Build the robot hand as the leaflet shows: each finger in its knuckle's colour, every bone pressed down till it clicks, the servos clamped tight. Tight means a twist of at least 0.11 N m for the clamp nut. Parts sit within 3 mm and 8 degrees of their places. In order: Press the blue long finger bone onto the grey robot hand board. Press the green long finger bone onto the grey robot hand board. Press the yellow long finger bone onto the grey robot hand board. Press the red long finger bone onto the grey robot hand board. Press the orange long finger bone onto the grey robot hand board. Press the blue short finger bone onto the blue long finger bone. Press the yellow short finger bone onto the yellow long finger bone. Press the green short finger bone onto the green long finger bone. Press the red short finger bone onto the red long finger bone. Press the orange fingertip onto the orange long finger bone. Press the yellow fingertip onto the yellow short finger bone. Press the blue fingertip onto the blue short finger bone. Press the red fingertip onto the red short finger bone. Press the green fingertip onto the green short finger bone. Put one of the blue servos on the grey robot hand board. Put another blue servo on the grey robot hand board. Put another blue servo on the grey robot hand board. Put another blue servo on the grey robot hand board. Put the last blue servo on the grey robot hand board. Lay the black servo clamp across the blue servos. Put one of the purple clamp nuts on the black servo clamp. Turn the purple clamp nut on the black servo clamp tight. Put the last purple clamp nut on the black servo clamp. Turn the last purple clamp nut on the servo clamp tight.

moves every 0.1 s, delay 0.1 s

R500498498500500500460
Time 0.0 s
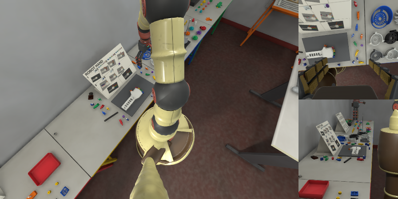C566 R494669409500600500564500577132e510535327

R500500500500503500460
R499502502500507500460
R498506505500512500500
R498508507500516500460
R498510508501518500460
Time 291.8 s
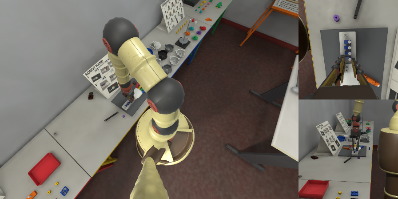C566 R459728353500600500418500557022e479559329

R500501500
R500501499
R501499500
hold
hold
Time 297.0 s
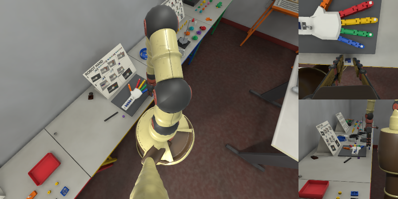C566 R505727369500600500553500585033e510557340

R500498499
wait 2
R500499499
R500501499
R500503499500501500500
R500503498
R500503498
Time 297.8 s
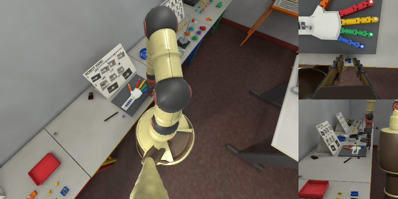C566 R505728369500600500553500585033e510558341

R500503498
R500504499
R500505499
R500505499
R501505499
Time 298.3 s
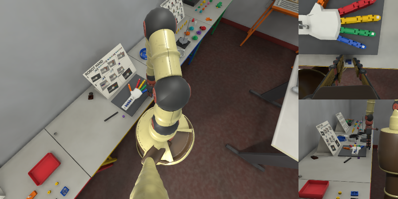C566 R505731368500600500553500585033e510560343

R501503499
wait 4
R500499499500500500467
hold
hold
hold
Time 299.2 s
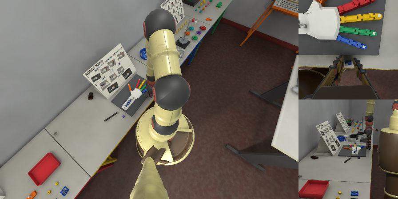C566 R505732368500600500553500585033e509562344

hold
hold
hold
hold
hold
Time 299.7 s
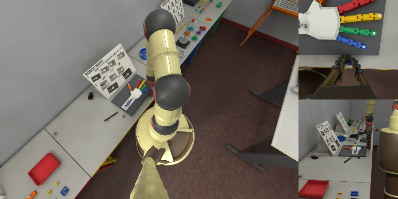C566 R505732368500600500553500585022e509562344

hold
R500485499
R500473499500502500500
R494466498500507500500
R488470494500513500500
R483478494500518500500
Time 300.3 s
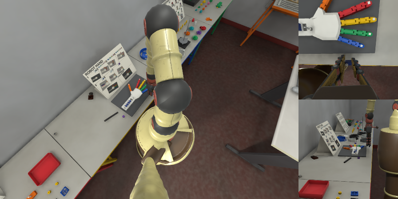C566 R505724368500600500557500582022e510555338

R482485494500520501500
R482490494499520501500
R482491494500520501500
R482491494500520500500
R482491493500520500500
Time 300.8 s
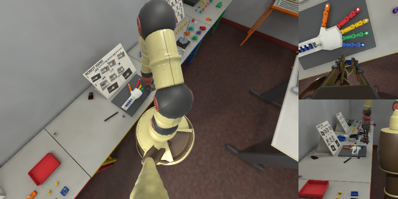C566 R496717366500600500580500559022e505549331

R482492493500520501500
R482493493500520501500
R482494494500520501500
R481495495499520501500
R481496495499520501500
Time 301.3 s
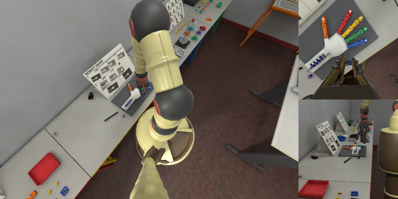C566 R487714363500600501596500528022e501547327

R481497495500520501500
R481498494500520500500
R480499493500520500500
R480499494500520501500
R480499495500520501500
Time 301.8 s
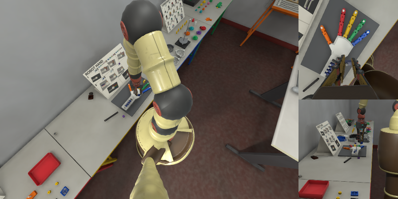C566 R477713361500600500600500493022e495547326

R481499495500520501500
R480499494500520501500
R481500494500520501500
R482502495500519501500
R485508496499516501500
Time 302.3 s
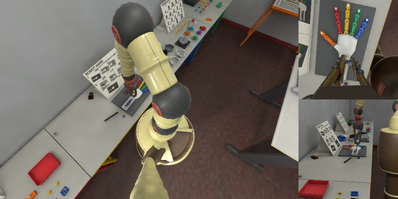C566 R467713358500600501591500459022e490548324

R488513497499513501500
R493516498500508500500
R498516499
R500515500
R502513499
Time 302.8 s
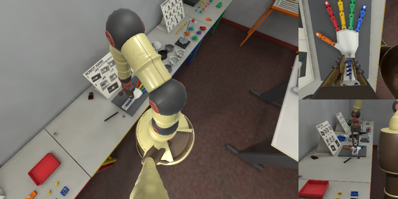C566 R462720357500600500582500442022e484553328

R502508499
hold
hold
hold
hold
hold
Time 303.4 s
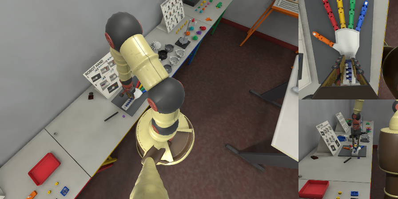C566 R462724357500600500582500443022e482556330

hold
hold
hold
R501498500
hold
hold
R501499500
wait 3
R501500499
hold
R501501499
hold
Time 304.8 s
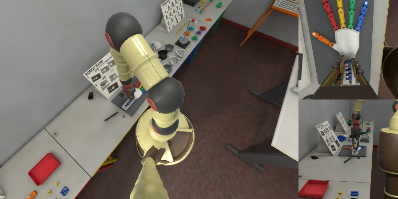C566 R462725357500600500582500443022e482556330

R501501499
hold
hold
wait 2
R500499500
R500500500
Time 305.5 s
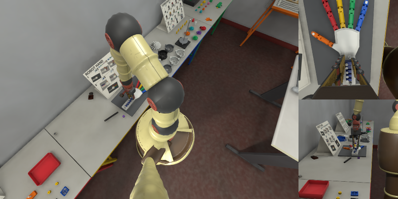C566 R462725357500600500582500443022e482557331

hold
R501500499
R501500499
R501501499
hold
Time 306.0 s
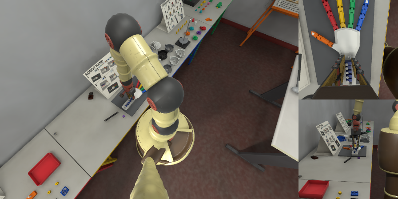C566 R462726357500600500582500443022e481557331

R501500499
R501501500
R501502500
R501498500
hold
hold
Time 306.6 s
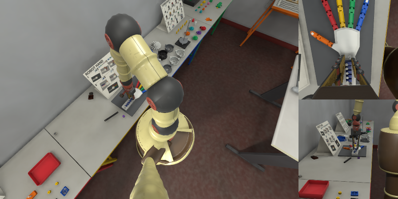C566 R462726357500600500582500442022e481558331

hold
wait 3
R501500499
hold
R501501500
R500502500
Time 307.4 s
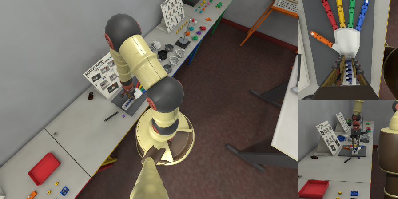C566 R462726357500600501582500442022e481558331

R501499500
hold
hold
hold
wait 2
R500499500500500501515
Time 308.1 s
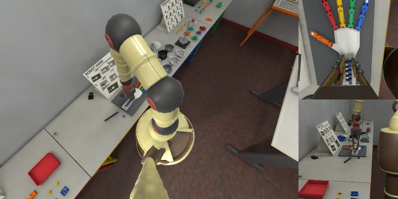C566 R462726357500600500582500442022e481558331

R500499500500500501506
hold
hold
hold
R501499499
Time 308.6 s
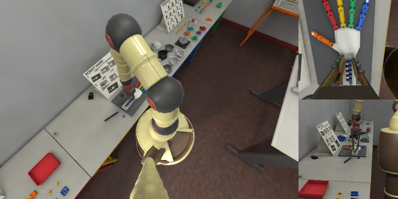C566 R462726357499600500582501442029e481558331

hold
hold
hold
hold
R501486499
R499475497
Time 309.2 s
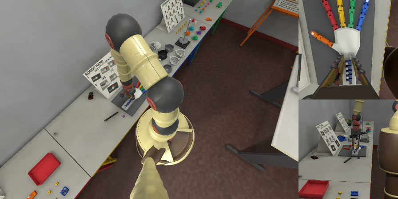C566 R462726357499600500582501442028e482558331

R489471490500502500500
R480479479500505499500
R471488471500506499500
R467495468500507500500
R467499466499507500500
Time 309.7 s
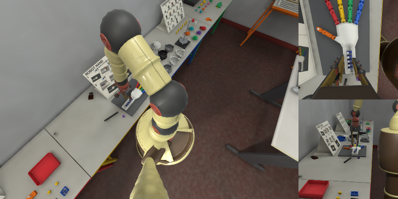C566 R455716350500600501579501438028e481550321

R468500467499507500495
R468501466499507500500
R468502467499508501500
R467506468499508501505
R467511470499507501500
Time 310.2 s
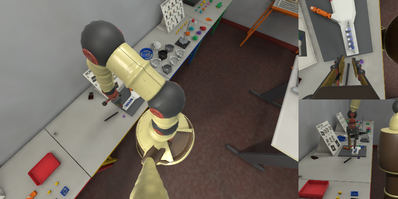C566 R438717334501600501570500429023e471551312

R467513470499507501500
R467512472499507501500
R472511476499506501500
R479512482499505501500
R490514490
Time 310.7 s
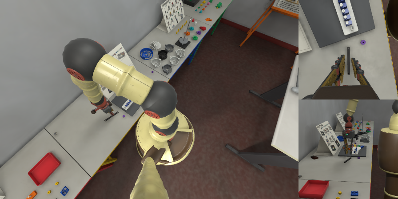C566 R422723320502600501561500421023e459557304

R497514496
R502509499
R501502500
R501499500500500501500
hold
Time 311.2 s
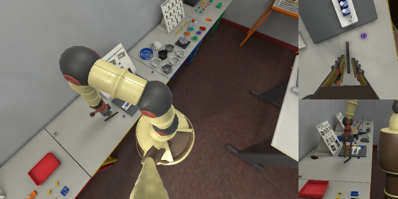C566 R419729317501600500559500419023e454562304

hold
hold
R500499500
R500501500
R500502500
R501503500
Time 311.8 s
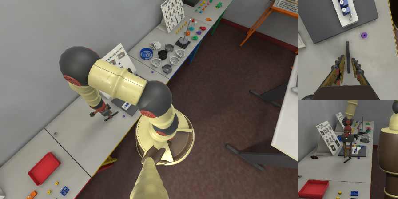C566 R419729317500600500559500419023e454562304

R501502500
R501503500
R501503500
R501504500
R501504500
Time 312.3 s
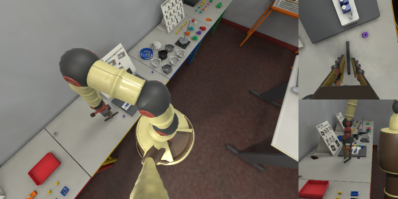C566 R418732317501600500559500419023e453564305

R501504499
R501503499
R501503499
R501502500
hold
